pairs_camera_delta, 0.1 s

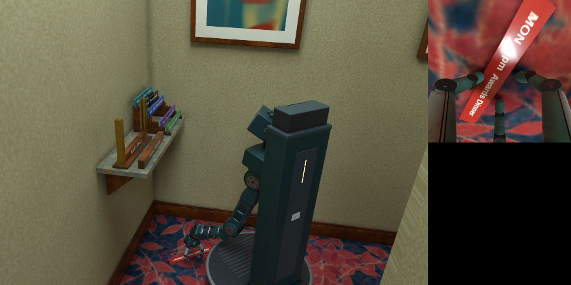R -136 684 2098, -5 91 42, 46 39 -79, 67, tips 0 -42 152, 36 21 152, -36 21 152. Base. Camera 1529, 5 -91 -42

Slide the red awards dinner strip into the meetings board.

position x=+0 y=+3 z=+3 grip=+1 thumb thumb_x=+0 thumb_y=-1 thumb_z=+0 index index_x=+1 index_y=+0 index_z=+0 middle middle_x=+1 middle_y=+0 middle_z=+0 | base forward=+0 left=+0 turn_left=+0.0
